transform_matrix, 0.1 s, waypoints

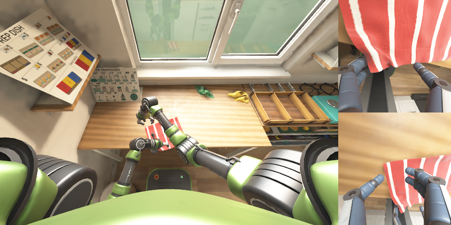R 488 166 871, 2 -7 -100, 28 -96 7, 45, tips 0 -32 145, 12 31 147, -12 30 147. L 312 57 811, 6 -23 -97, 25 -94 24, 83, tips 0 50 146, 12 -50 146, -12 -50 147. Base. Head 0 58. Camera 101 1 1640, 53 0 -85, 0 -100 0
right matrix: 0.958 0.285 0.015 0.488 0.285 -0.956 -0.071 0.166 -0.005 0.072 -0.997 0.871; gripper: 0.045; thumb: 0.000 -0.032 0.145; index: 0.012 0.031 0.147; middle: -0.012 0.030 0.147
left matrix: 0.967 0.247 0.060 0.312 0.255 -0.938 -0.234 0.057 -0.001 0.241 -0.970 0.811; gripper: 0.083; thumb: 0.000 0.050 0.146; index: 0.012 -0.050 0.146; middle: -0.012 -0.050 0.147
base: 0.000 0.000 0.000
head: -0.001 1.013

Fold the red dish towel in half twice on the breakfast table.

right matrix: 0.958 0.285 0.016 0.488 0.285 -0.956 -0.071 0.166 -0.005 0.072 -0.997 0.871; index: 0.012 0.030 0.146
left matrix: 0.967 0.249 0.055 0.311 0.255 -0.942 -0.218 0.061 -0.002 0.225 -0.974 0.809; gripper: 0.061; thumb: 0.000 0.038 0.146; index: 0.012 -0.037 0.146; middle: -0.012 -0.039 0.147
head: 0.002 1.013
